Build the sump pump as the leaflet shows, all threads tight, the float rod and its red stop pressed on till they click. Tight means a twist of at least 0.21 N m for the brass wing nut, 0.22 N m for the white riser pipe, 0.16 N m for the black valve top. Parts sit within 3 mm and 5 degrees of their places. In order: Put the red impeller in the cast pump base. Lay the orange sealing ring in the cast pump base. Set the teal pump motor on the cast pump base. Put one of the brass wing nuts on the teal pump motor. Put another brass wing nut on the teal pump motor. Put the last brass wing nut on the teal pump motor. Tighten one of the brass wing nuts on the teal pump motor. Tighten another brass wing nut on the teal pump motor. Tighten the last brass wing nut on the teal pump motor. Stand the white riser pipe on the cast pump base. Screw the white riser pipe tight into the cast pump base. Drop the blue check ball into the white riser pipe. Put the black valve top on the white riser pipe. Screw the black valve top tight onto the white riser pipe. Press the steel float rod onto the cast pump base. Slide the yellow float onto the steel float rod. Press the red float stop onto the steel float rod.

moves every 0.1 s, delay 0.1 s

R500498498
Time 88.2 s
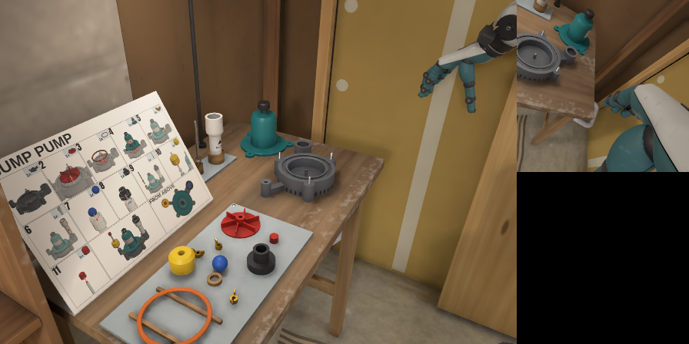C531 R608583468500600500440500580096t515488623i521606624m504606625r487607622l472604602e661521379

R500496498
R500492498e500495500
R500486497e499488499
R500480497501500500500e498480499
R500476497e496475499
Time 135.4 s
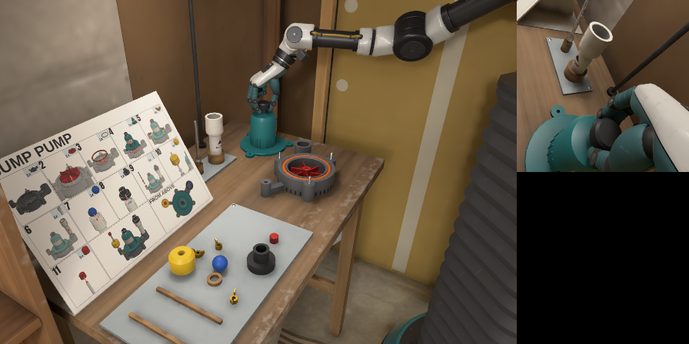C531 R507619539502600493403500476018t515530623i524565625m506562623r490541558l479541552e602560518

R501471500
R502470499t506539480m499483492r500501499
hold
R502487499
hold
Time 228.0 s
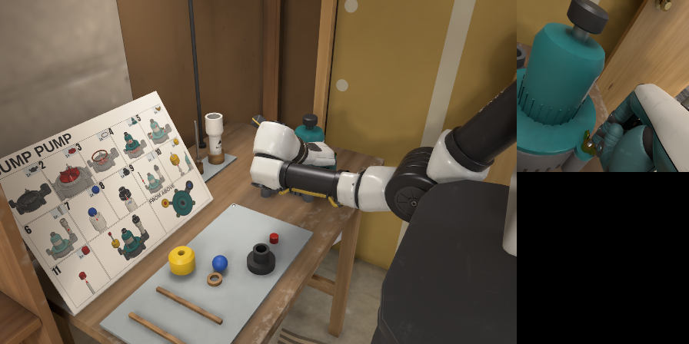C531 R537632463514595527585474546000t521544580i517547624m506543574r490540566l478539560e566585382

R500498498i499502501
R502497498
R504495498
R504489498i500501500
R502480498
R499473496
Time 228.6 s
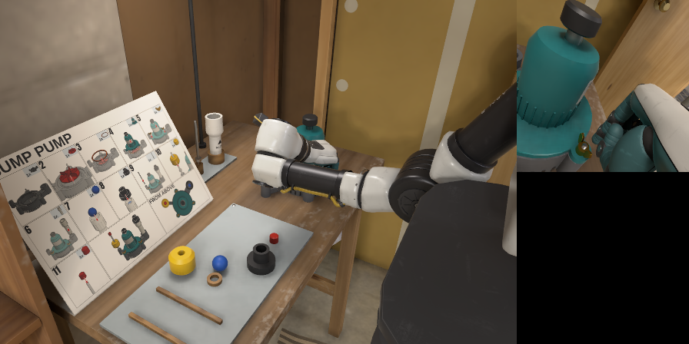C531 R538629463514595527585474546000t521544580i517547624m506543574r490540566l478539560e567586382

R496469492i500502501
R495478489i500502501
R495498489
R496510492
R498508496
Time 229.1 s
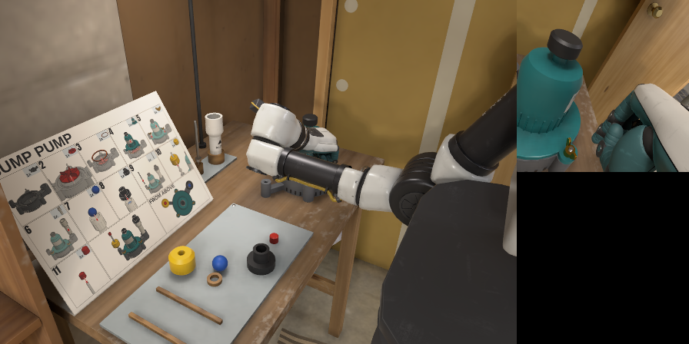C531 R536622459514595527585474546000t521544580i518548625m506543574r490540566l478539560e567586380

hold
hold
R503508503
R505517507
R504521506
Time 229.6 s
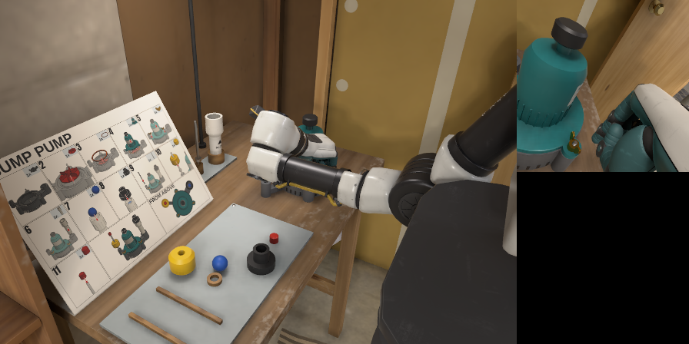C531 R536626460514595527585474546000t521544580i518548625m506543574r490540566l478539560e566586380

R501517502
R497509496501499500500
R494502492
R490498492
R487498496
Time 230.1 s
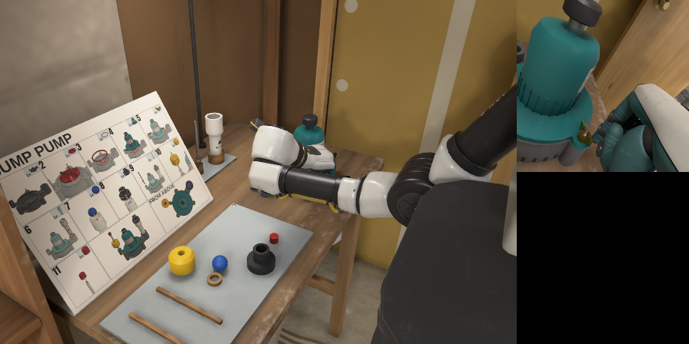C531 R536632459514595528585474547000t521544580i518548625m506543574r490540566l478539560e566586380

R486498504
R489498508
R496498503i500498499
R503498496i500497499
R500498500
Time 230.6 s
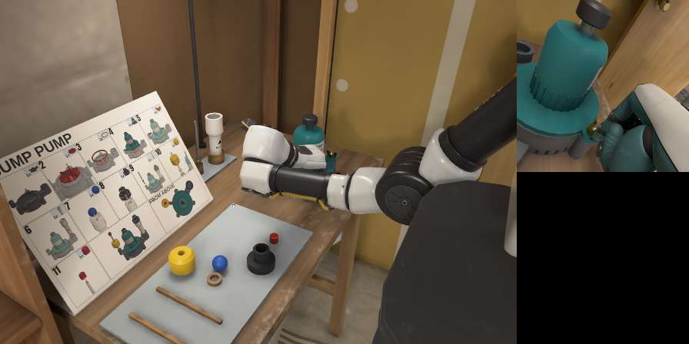C531 R532632460514595528585474546000t521544580i517549625m506543574r490540566l478539560e561584381

R495498508
R495498513
R499497514
R500497513i500501500
hold
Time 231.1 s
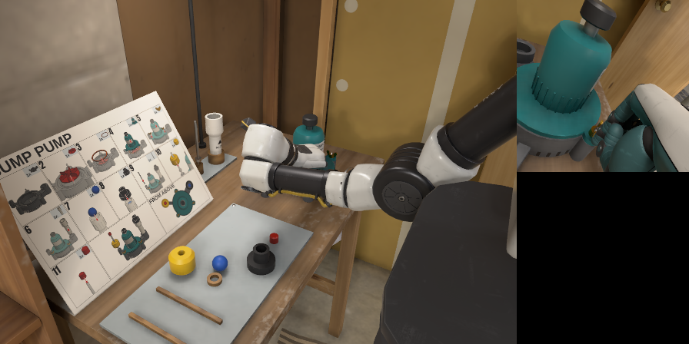C531 R532632461515595527585474546000t521544580i518544623m506543574r490540566l478539560e560583382

Ri499505502
hold
Ri499506502
Ri499507502
R497497509i499506502
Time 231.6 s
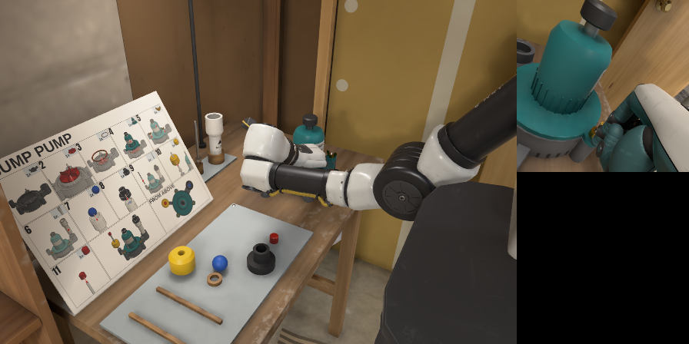C531 R532632462515595526585474547000t521544580i518544623m506543574r490540566l478539560e560583383

R499497503i499505502
R501497498i499506502
R502496496501500500500i499507502
R502492494i499508503
R502481495500499500500i499506502
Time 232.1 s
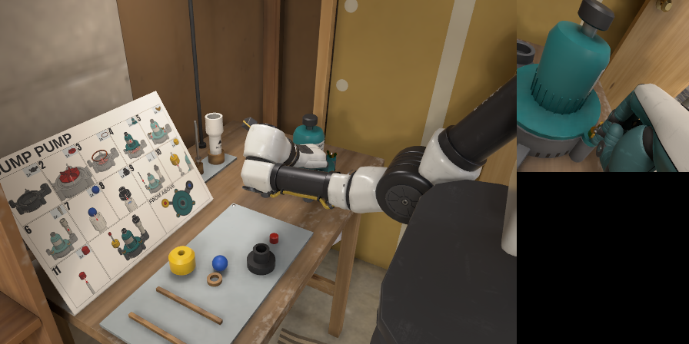C531 R532632461514595527585474547000t521544580i518546624m506543574r490540566l478539560e562584381

R501472496500496500500
R499469497500490500500i500501500
R497471496500485500500i500499500
R497473496500482500500i500499500
R497473497501481500500
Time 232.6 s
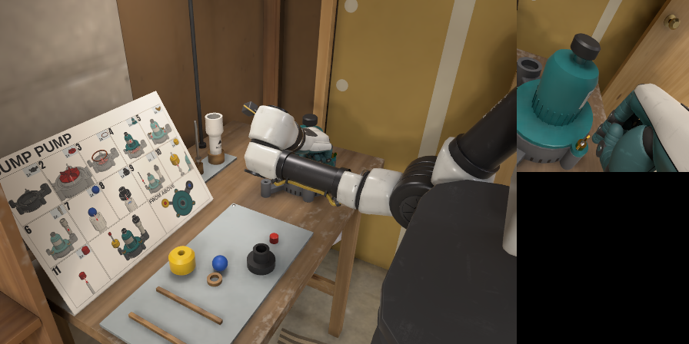C531 R531619460509595529577475559000t521544580i517549625m506543574r490540566l478539560e566587378

R497472497501481500500
R496472497501481500500
R496472497500481500500
R497473497500481500500
R496473497501481500500
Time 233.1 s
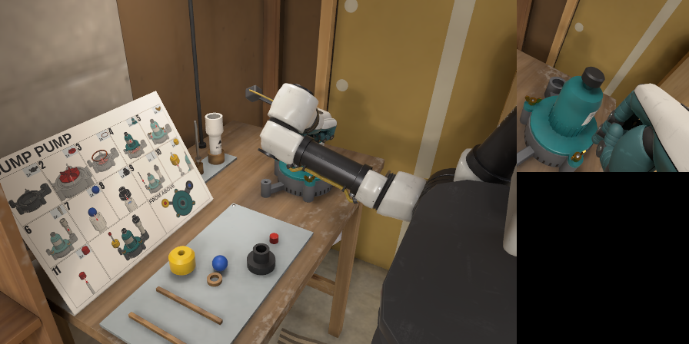C531 R529606459499595531553474581000t521544580i517547624m506543574r490540566l478539560e575590375

R496473497501481500500
R496473498500481500500
R496473498500481501500
R497473498500482501500
R497475497500483500500
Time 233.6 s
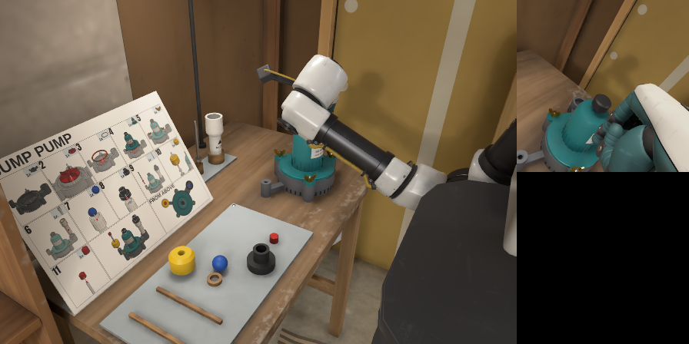C531 R527594458489595529524474593000t521544580i517547624m506543574r490540566l478539560e582591376

R497478498500485500500
R497483498500488500500
R498490498500493500500
hold
R499498499
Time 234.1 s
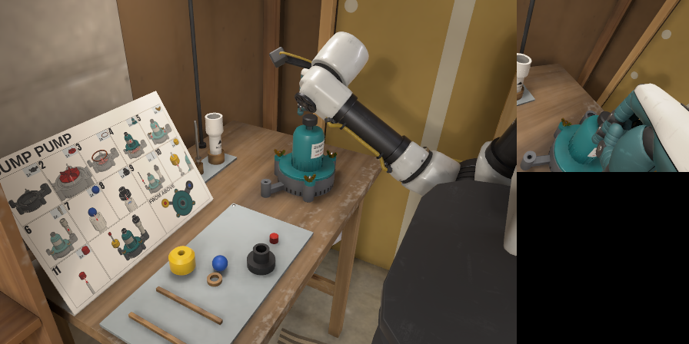C531 R526586457483595526505474596000t521544580i517547624m506543574r490540566l478539560e587590381

R499498499
hold
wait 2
B499497502
B498493504
B497488508
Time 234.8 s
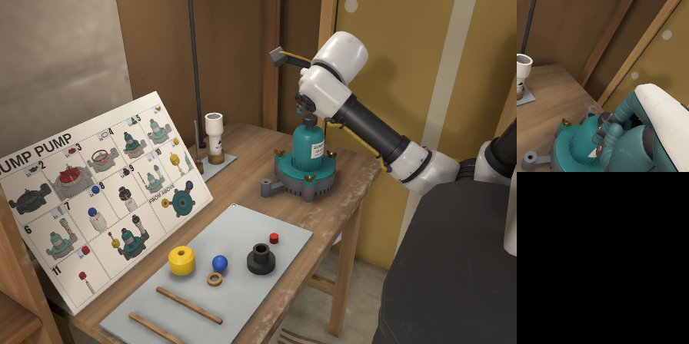C531 R525586457483595526505474596000t521544580i517547624m506543574r490540566l478539560e587590382

B497483511
B496478514
B494474517
B493470520
B493466522
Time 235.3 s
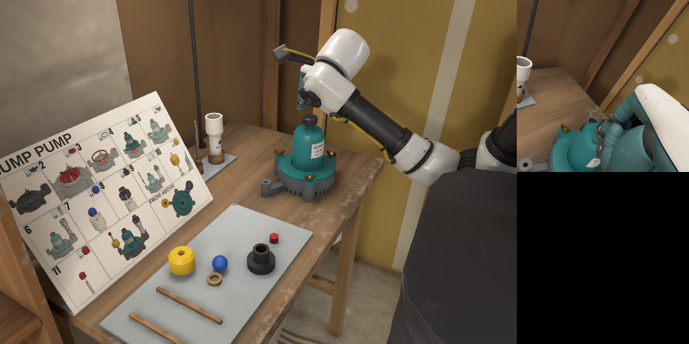C531 R526586464482595525500474597000t521544580i517547624m506543574r490540566l478539560e591590390

B493462524
B492459526
B491457528
B491454530
B491453531
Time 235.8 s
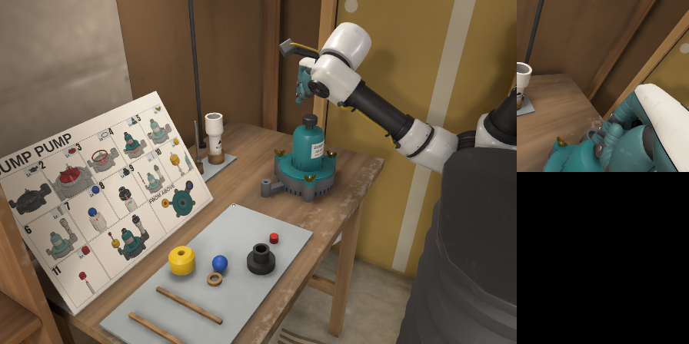C531 R526586474480595524491474596000t521544580i517547624m506543574r490540566l478539560e598590406

B490451532
B490450533
B490450533
B491451532
B491452531
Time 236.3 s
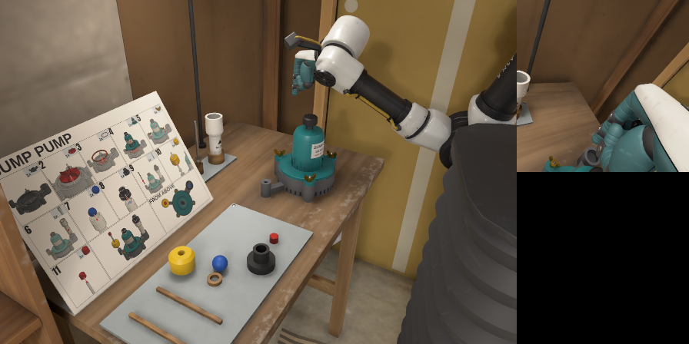C531 R525586488477595521480474595000t521544580i517547624m506543574r490540566l478539560e603590428

B491452531
B491454530
B491457528
B491459527
B492463525
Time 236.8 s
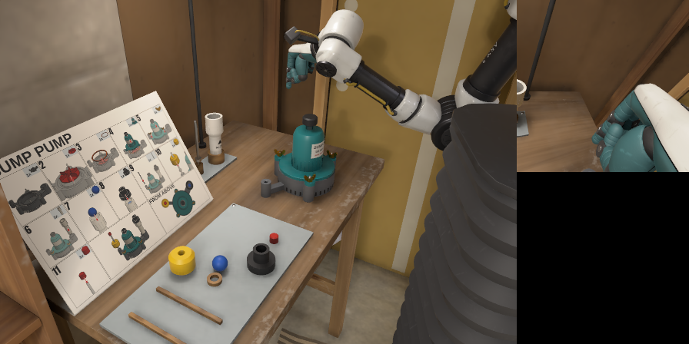C531 R522586500475595519470474592000t521544580i517547624m506543574r490540566l478539560e606590449

B493466522
B494470519
B495473517
B496479514
B496483512
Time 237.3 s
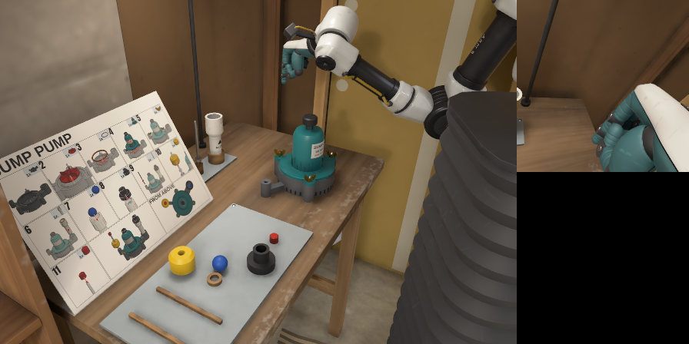C531 R519586508474595517464474589000t521544580i517547624m506543574r490540566l478539560e607590465

B497488508
B498492505
hold
hold
hold
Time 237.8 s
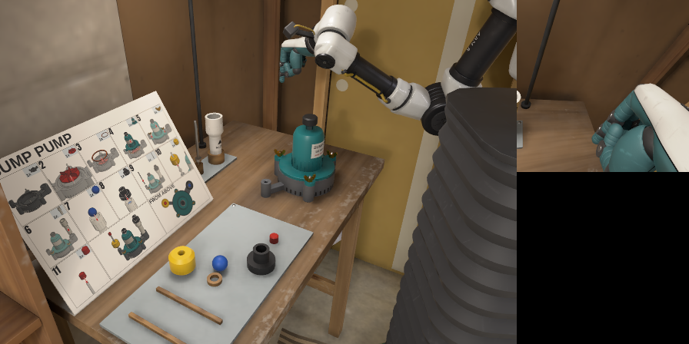C531 R518586511473595516462474589000t521544580i517547624m506543574r490540566l478539560e607590470

R499502498500494500500
R499506498500489500500
R500510498500484500500
R500512497500481500500
R499513496500479500500
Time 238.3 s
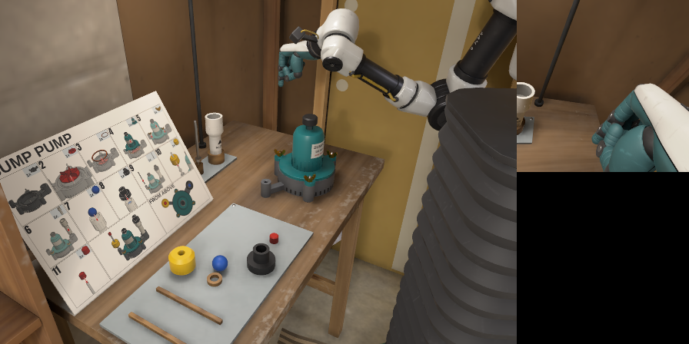C531 R518589510471595512448474581000t521544580i517547624m506543574r490540566l478539560e612590474

R498512495500479500500
R498512495500479500500
R498512495500479501500
R498513496500479501500
R498513496500479500500
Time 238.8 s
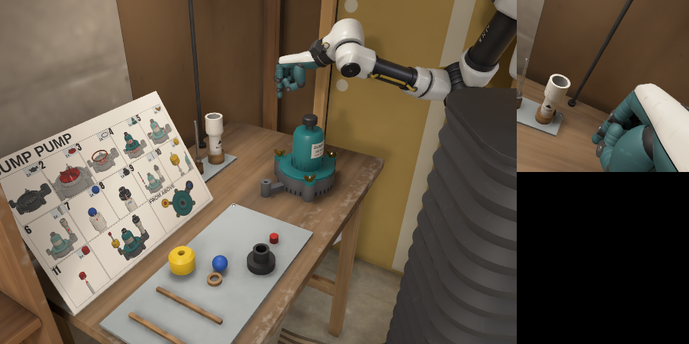C531 R517596508469595501422474557000t521544580i517547624m506543574r490540566l478539560e626584489

R497513496500479500500
R497513496500479500500
R497513496500479500500
R497512496500479500500
R497512496500479500500
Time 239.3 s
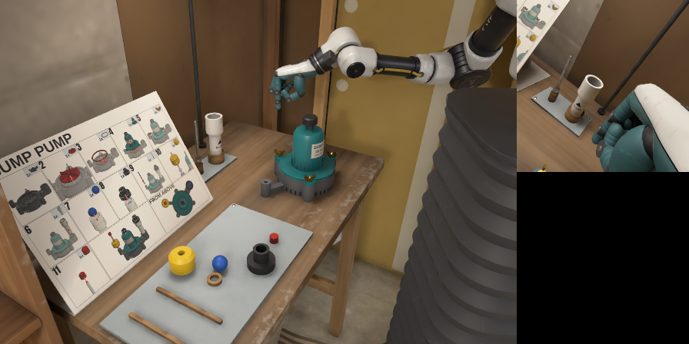C531 R516603506471595490407474526000t521544580i517547624m506543574r490540566l478539560e632575502

R497513496499479500500
R497513496499479500500
R497513496500479500500
R497513496500479500500
R497512496500479500500
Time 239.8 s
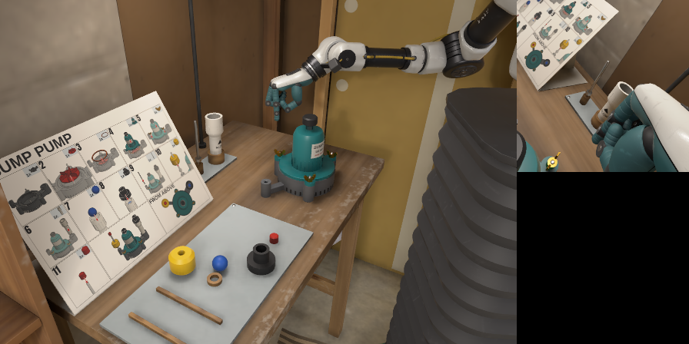C531 R515611504477595481404474491000t521544580i517547624m506543574r490540566l478539560e629569508

R497512496500479500500
R497512495500479500500
R497512494500479500500
R497512495500479500500
R497512495500479500500
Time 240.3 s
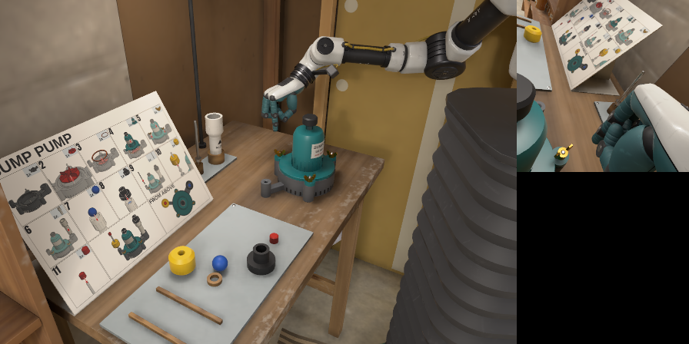C531 R513617502485595473413474458000t521544580i517547624m506543574r490540566l478539560e619570507

R497512495500480500500
R497510495500482500500
R498508497501486500500
R499504498501492500500
hold
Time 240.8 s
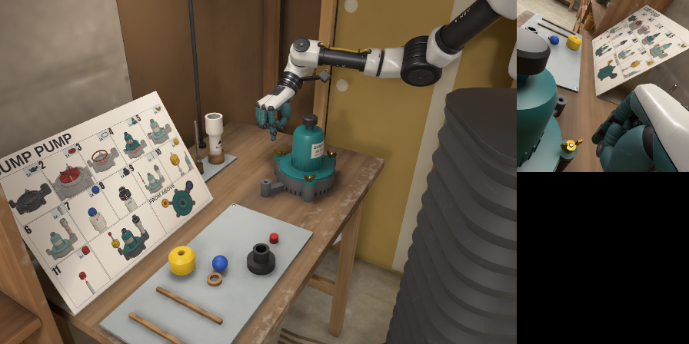C531 R512623500493595470429474435000t521544580i517547624m506543574r490540566l478539560e604572502

R502498499500499500500
hold
R501498499
hold
R504500499
R512504499
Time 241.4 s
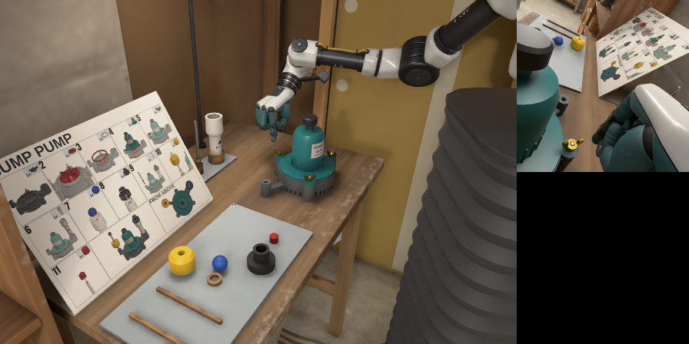C531 R512623500493595470430474433000t521544580i517547624m506543574r490540566l478539560e602572501

R517508500
R516511500
R511512499
R506513498
R504510495
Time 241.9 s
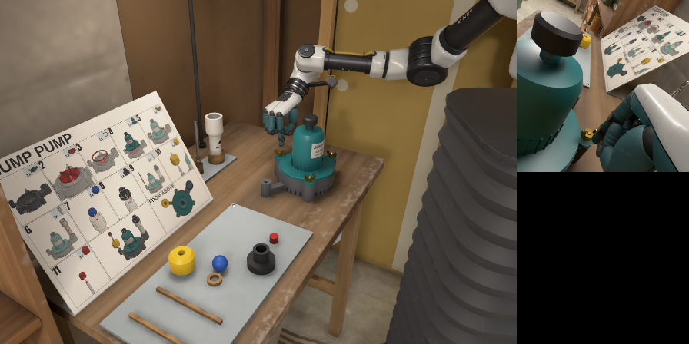C531 R518628500493595470430474433000t521544580i517547624m506543574r490540566l478539560e608572502

R505504491
R507500486
R505498483
R500498482
R493498483
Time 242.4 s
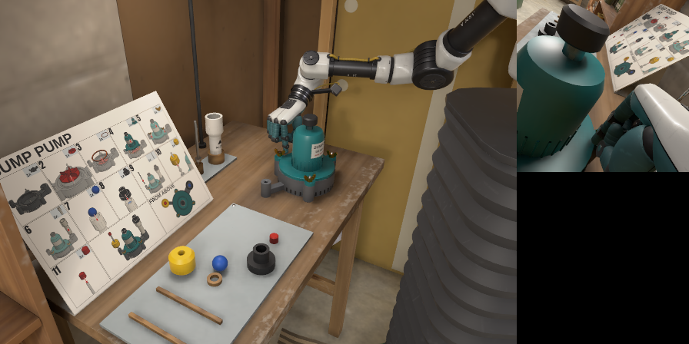C531 R521631496493595470430474433000t521544580i517546624m506543574r490540566l478539560e611574501

R488498488
R484498493
R485499502i499504501
R486499509
R491499515i499504501
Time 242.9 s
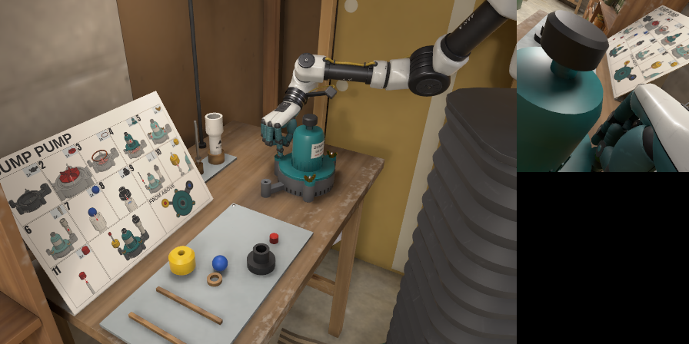C531 R515631492493595470430474433000t521544580i517546624m506543574r490540566l478539560e606576497

R496498518i499504501
R502498518
R508498516i499504501
R513499511
R517499504
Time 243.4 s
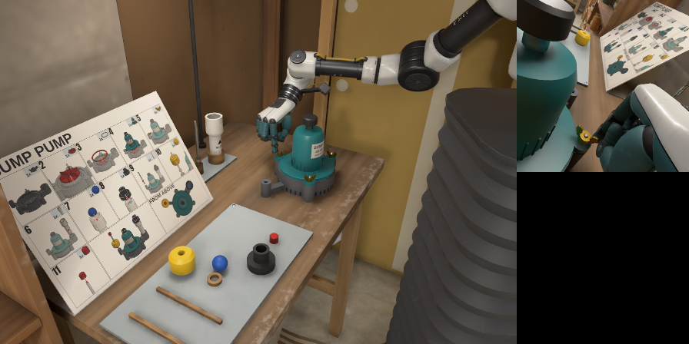C531 R514631499493595470430474433000t521544580i517550625m506543574r490540566l478539560e602573499

R517499497
R515498489500500499500
R511499484i500499500
R507499480
R501499480500500500500i500501500
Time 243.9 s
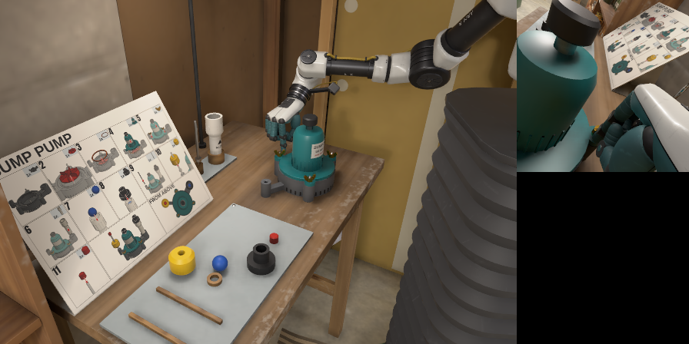C531 R520631498494595470430475434000t521544580i517548625m506543574r490540566l478539560e610574501

R494498482
R488498488i500502501
R485499495i500502501
R485499503
R487499509i499504501
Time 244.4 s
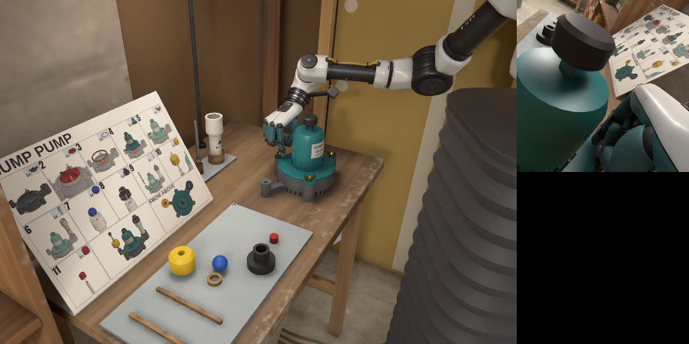C531 R517631492494595470430474434000t521544580i518545624m506543574r490540566l478539560e608577497

R491499514
R496499517i499503501
R502498518i499502501
R508498516
R513498510
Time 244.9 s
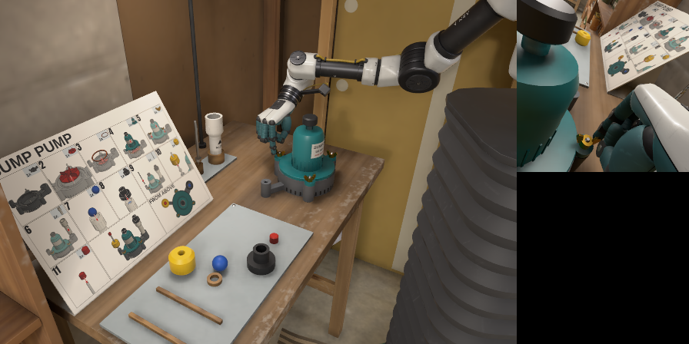C531 R513631498494595470430474434000t521544580i516552626m506543574r490540566l478539560e601574498

R516499503i500498500
R517499496i500497499
R515499489i500496499
R512499483i501495499
R507498479i500497499
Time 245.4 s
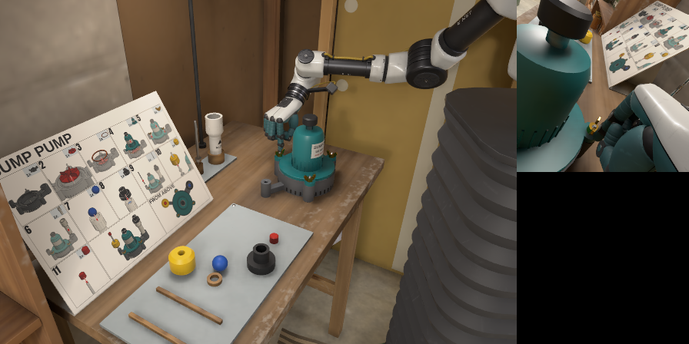C531 R519632500493595470430475434000t521544580i517550625m506543574r490540566l478539560e608573501

R501498479
R494499482i499500500
R488499489i499502501
R484499495i499504501
R485499503
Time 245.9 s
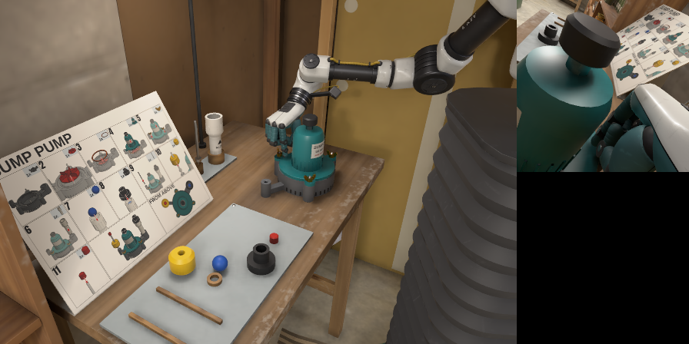C531 R519632492494595470430475434000t521544580i518544623m506543574r490540566l478539560e610576498

R487499510
R492498515
R496498517i499503501
R502499518
R508499516i499504501
